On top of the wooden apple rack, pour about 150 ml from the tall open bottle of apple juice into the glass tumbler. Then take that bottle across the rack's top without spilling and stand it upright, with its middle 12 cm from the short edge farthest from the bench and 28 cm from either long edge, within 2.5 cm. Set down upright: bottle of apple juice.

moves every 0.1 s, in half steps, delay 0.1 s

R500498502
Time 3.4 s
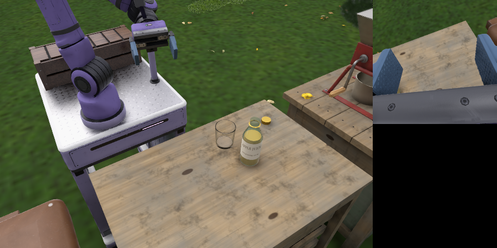C542 R476594421525533409404499473094e376531498

R506504504
R514512506
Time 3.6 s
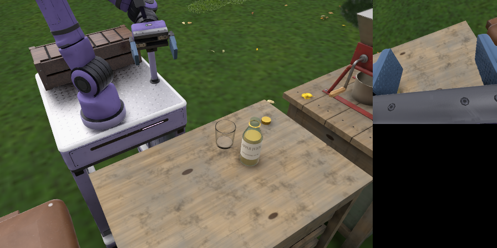C542 R477595421525533409404499473094e377531498

R530526512500502500500
R548540518500504500500
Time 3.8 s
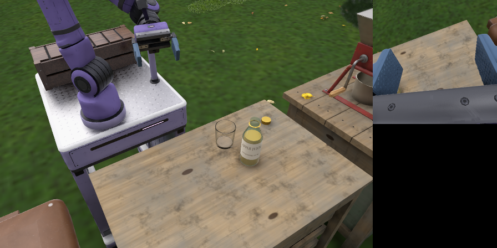C542 R481598423524533409403499474094e381530496

R566552525498506500500
R578558531498510500500
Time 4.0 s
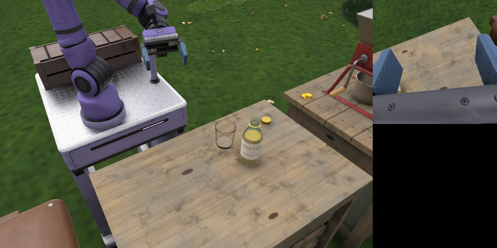C542 R487603425523533408403499476094e392528493

R582558535498514500500
R584556535496518500500
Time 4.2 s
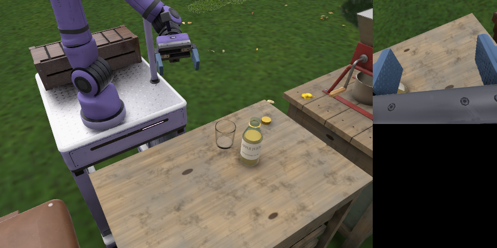C542 R498611429516532407402499483094e407528488

R586554537496518500500
R584552537496520500500
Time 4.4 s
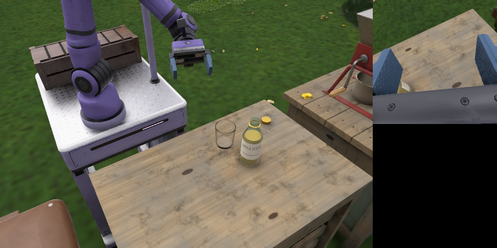C542 R505615431511531405401498488094e423529484

R584550539496522500500
R582550539496524500500
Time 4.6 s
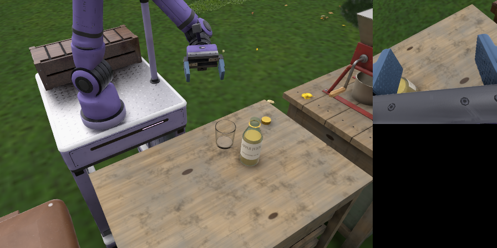C542 R517622436501529404400498499094e439533481

R582550537496526502500
R584550537496526502500
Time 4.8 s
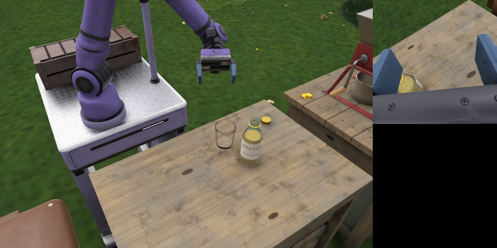C542 R524626439493527404400498506094e453539479

R582550537494526500500
R580552537494526500500
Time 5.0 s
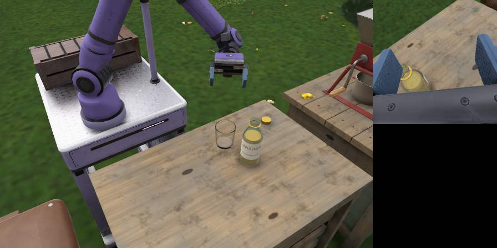C542 R533632443484525405401498516094e467547479

R580556537496528500500
R576556535496528500500
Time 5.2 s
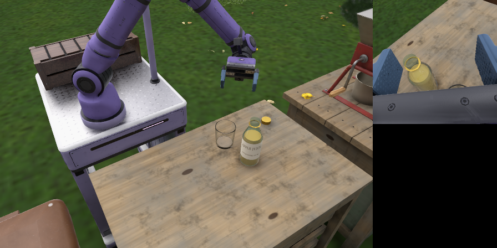C542 R542638447474524406404498526094e479556480

R576562533494528502500e602598527
R572568527494528502500e591604551
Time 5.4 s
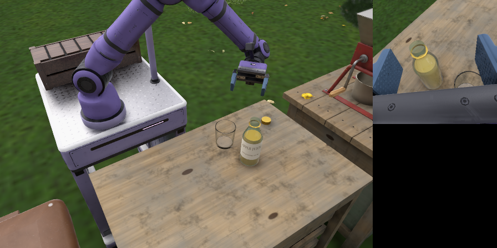C542 R551645450464521409407498537094e490567483

R566576523494526500500e583608567
R560584517496522500500e575616571
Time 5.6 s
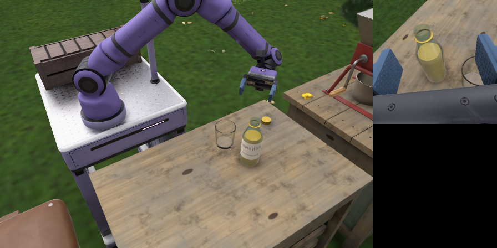C542 R560656453452519414412499548094e500579490

R546590504496518500500e561612559
R534598494496514500500e554608529
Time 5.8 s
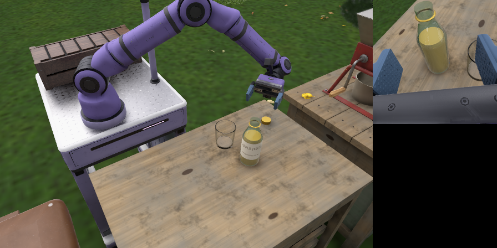C542 R565666453447518417416500554094e507591496

R516594484498508500500e540588500
R498584474
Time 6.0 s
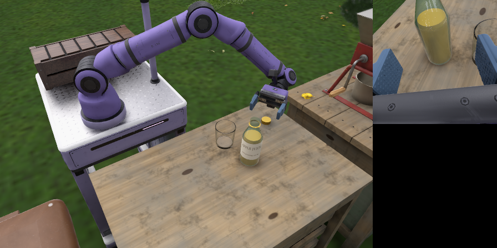C542 R566676451445517418417500556094e511602496

R490564476
R490540482
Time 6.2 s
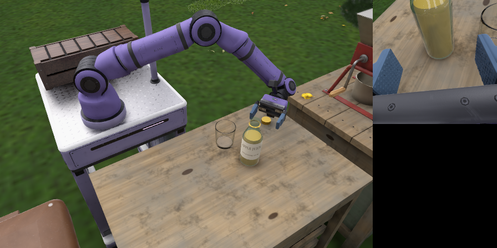C542 R566682449445517418417500556094e513606495

R492518492
R494506498
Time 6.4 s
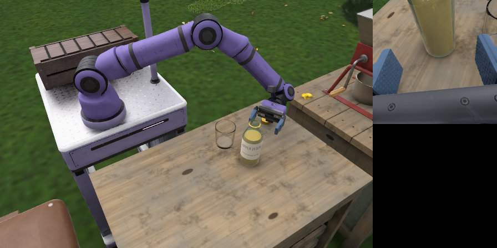C542 R565684448445517418417500556094e514607495

hold
hold
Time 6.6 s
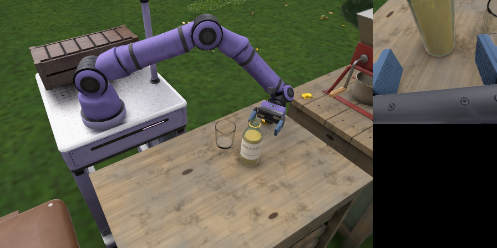C542 R565684448445517418417500556094e514608495

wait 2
R496496500
R496494502
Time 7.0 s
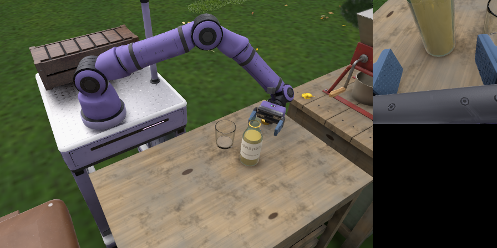C542 R565684448445517418417500556094e514607494

R496494502
hold
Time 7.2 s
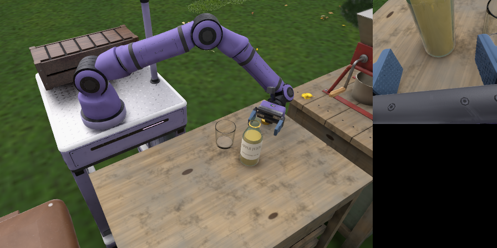C542 R565684448445517418417500556094e514607495

hold
R496498500
R494500494
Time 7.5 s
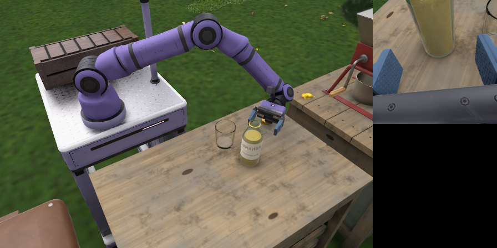C542 R565684448445517418417500556094e514607495

R488504484
R478512468
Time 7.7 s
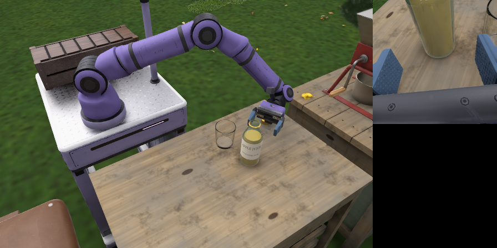C542 R564685446445517418417500556094e513607494

R468516454
R459516440
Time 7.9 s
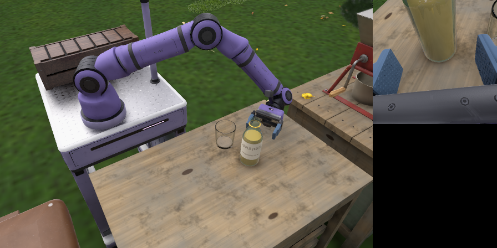C542 R561687441445517418417500556094e513606491

R453512432
R457508436
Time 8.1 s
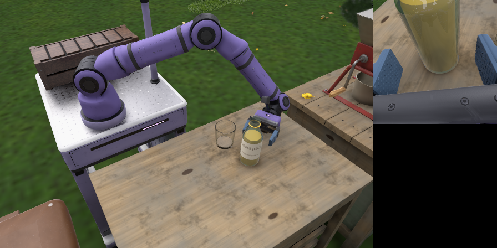C542 R556689434445517418417500556094e513604488

R465502448
R474500466
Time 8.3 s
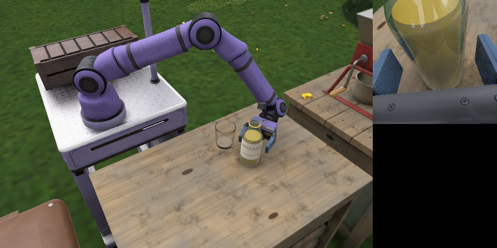C542 R552689428445517418417500556094e512602485

R482498478
R490496492
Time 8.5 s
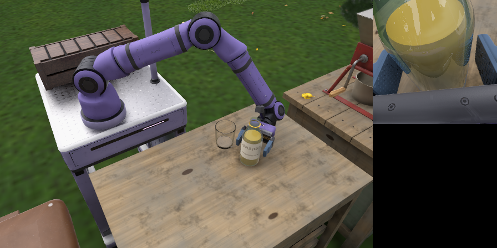C542 R550689425445517418417500556094e512601484

R496496498
hold
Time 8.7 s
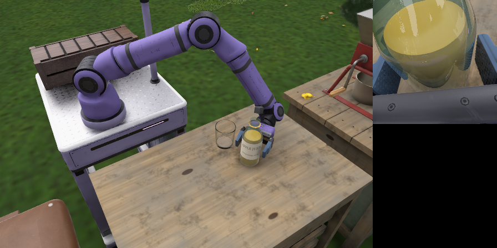C542 R550689425445517418417500556094e512601484

hold
R498498502500500500460
R498498502500500500460
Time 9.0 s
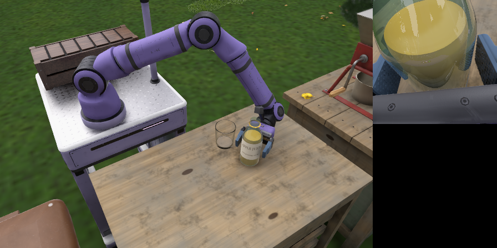C542 R550689425445517418417500556082e512601484

R498498502500500500460
R498498500500500500490
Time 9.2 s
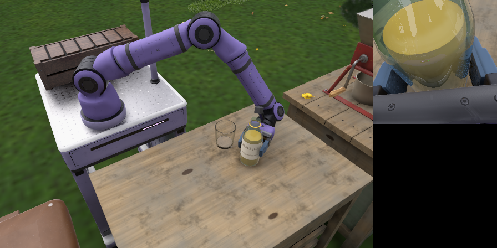C542 R550689425445517418417500556070e512601484

R498496500500500500490
R498486500500500500490
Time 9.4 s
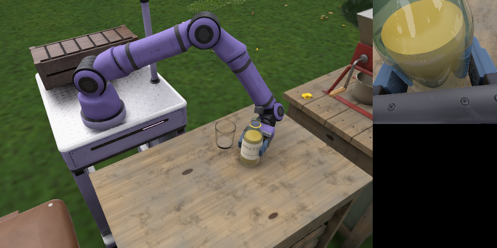C542 R550689425445517418417500556070e512601484

R500472502500500498500
R508452506496500492500
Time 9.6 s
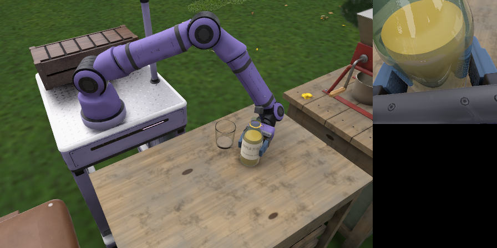C542 R550688425445517418417500556070e511600484

R516440512494498486500
R520450516490498478500
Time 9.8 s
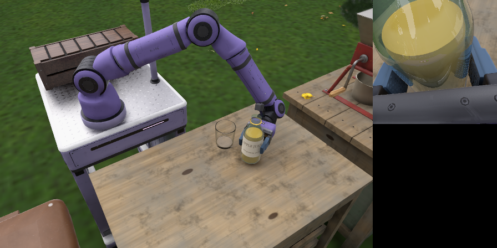C542 R552681426446519418417505555070e509596485

R518468514486498472500
R518482512484498468500
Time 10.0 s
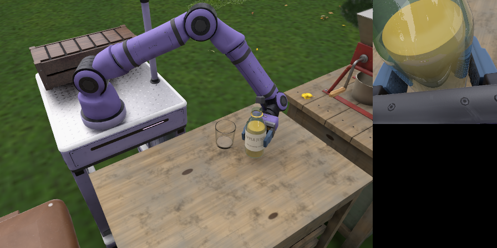C542 R554678427449520416418517554070e508594487

R516486514486496466500
R514490514486496466500
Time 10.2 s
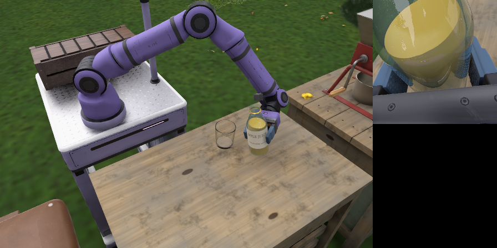C542 R556677429453522415420530552070e508593489

R514494512486496466500
R514498512486496468500
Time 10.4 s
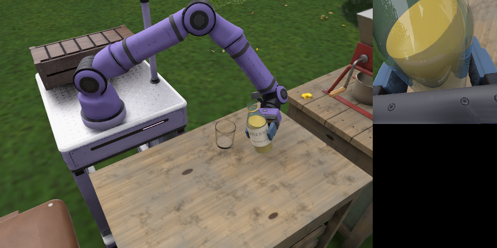C542 R558677430457523413424543549070e507592491

R512498514484498468500
R510500512484498466500
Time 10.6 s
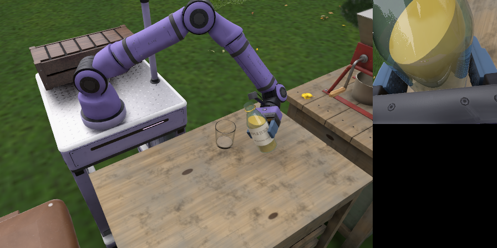C542 R559678431461523411429555545070e507592494

R508502514486496466500
R506506514486496468500
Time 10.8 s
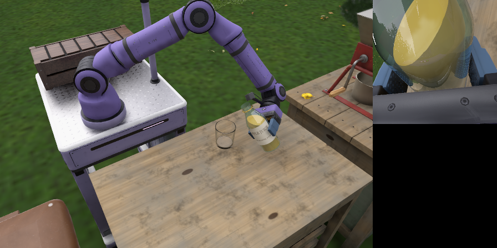C542 R561678432465523409437566541070e507592496

R504508514486498468500
R502512514486498470500
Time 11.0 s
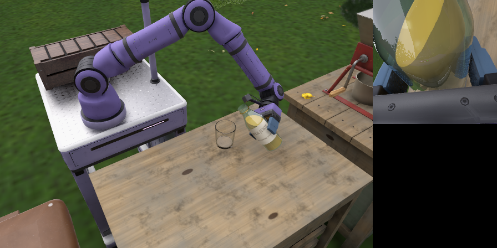C542 R562680434469523408445575537070e507593499

R496514514488498474500
R490516512492498484500
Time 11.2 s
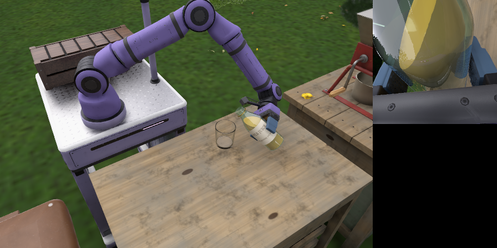C542 R562681435471522407451580534070e508594502

R488512508496498492500
R492506504
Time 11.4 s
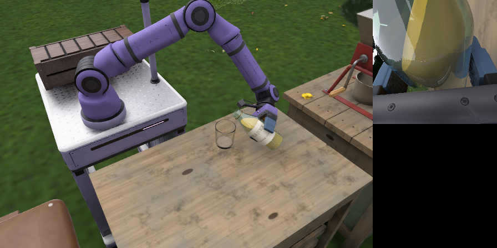C542 R560684436473521406455584531070e508595503

R496498504500500498500
hold
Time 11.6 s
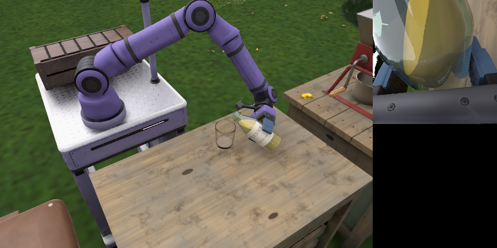C542 R560684436474521406456584531070e508595503

hold
R498498500498500494500
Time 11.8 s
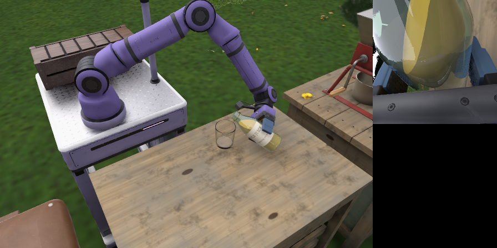C542 R560684436474521406456584531070e508595503

R500500500496502488500
R500502500494502482500
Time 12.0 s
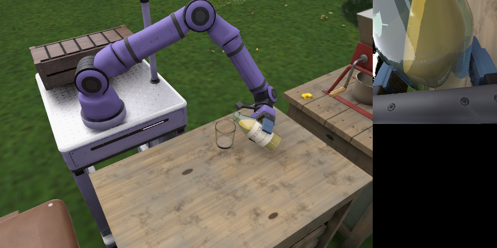C542 R560685436474521406459586531070e508596503

R500500502494502476500
R500492500494500474500
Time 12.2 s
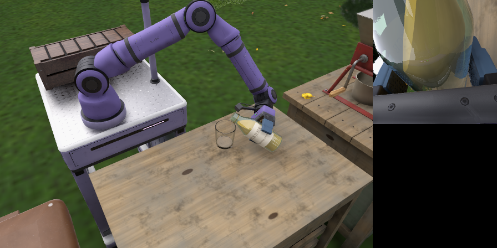C542 R561686436475521405468590529070e508596504

R500482500494500474500
R500476500494502476500
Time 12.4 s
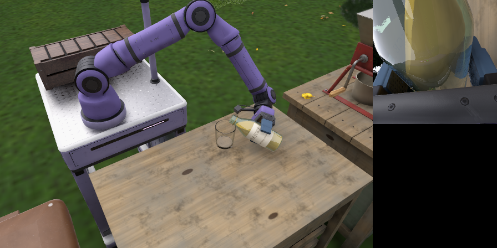C542 R561685436477522405475593527070e507595505

R502478502496502478500
R500480500496500484500
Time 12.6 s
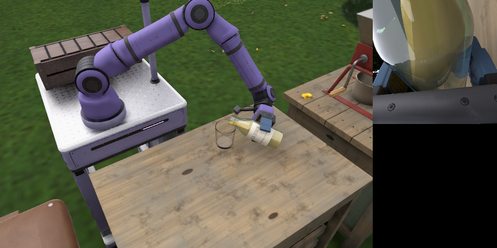C542 R561683436478522405483595526070e507594506

R498484500496500490500
R498488500498500494500
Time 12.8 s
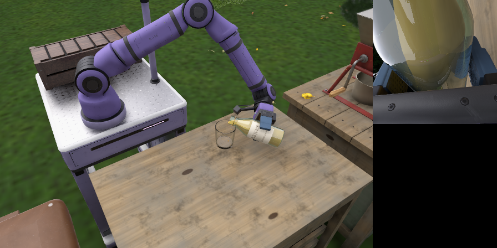C542 R562682435480522405488596524070e506593507

R498492502500500496500
hold
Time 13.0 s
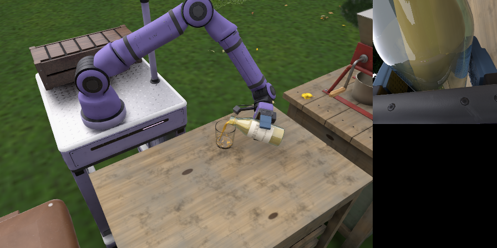C542 R562681435480522404491597524070e506592507

R498494502498500498500
R498494500
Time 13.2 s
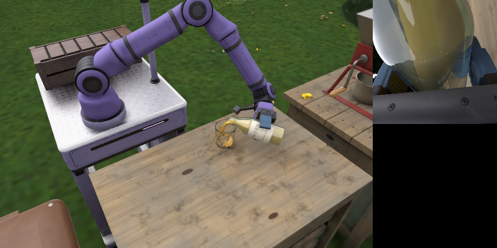C542 R562681436480522404491597524070e506592507

R496492500500500498500
R496492502500500496500
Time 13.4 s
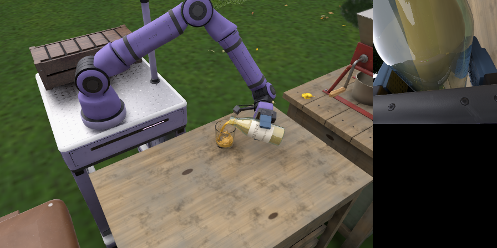C542 R562681435480522404492597524070e506592507

R498492502
hold
